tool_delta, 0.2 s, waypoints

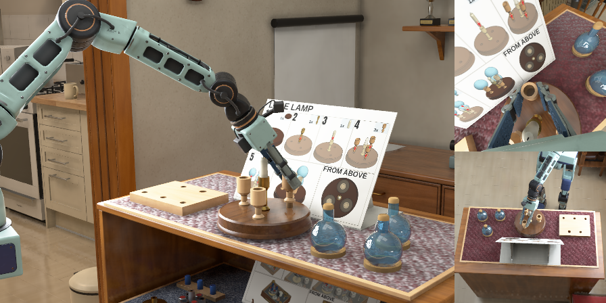R 139 418 1637, 55 81 21, 35 0 -94, 35. Camera 546, 0 21 98, 100 2 0

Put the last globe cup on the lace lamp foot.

R497500504500500500489
